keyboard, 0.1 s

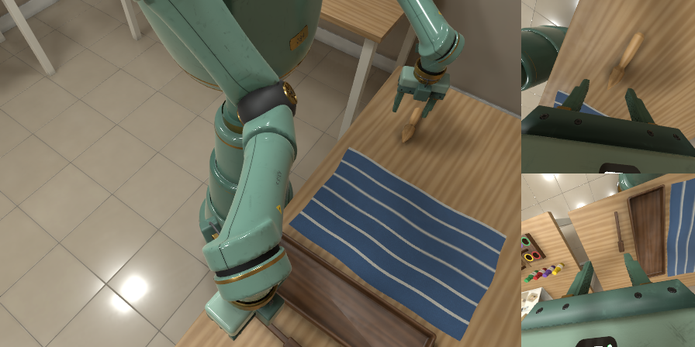R -15 588 142, 0 100 0, 65 0 76, 56. L 397 773 700, 0 100 0, 96 0 -27, 66. Base. Camera 878, 0 84 54, 100 0 0

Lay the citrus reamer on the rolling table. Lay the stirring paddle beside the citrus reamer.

R> d9 w5 L> d8 f1 w5 e3 x1
